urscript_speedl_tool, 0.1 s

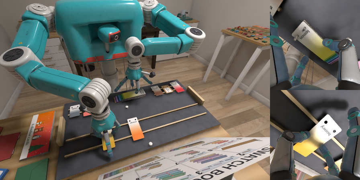R -112 454 265, 0 100 0, 95 0 31, 31, tips 0 -22 122, 81 0 119, 0 22 122, -83 0 118. L -5 418 500, 0 100 0, 34 0 -94, 45, tips 0 29 123, 92 0 112, 0 -29 123, -96 0 109. Base. Camera 495, 0 65 76, 100 1 0

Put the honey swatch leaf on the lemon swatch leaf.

speedl(in_tool([0.000, -0.001, -0.030, 0.00, 0.00, 0.00]), a=5) # right
rq_move(222) # right
set_thumb([0.000, 0.000, 0.000]) # right
set_index([-0.019, 0.000, 0.000]) # right
set_middle([0.000, 0.000, 0.000]) # right
set_ring([0.000, 0.000, 0.000]) # right
speedl(in_tool([0.023, 0.158, -0.045, 0.00, 0.00, -1.26]), a=5) # left
rq_move(164) # left
set_thumb([0.000, 0.000, 0.000]) # left
set_index([0.000, 0.000, 0.000]) # left
set_middle([0.000, 0.000, 0.000]) # left
set_ring([0.000, 0.000, 0.000]) # left
set_base([0.000, 0.000, 0.00])
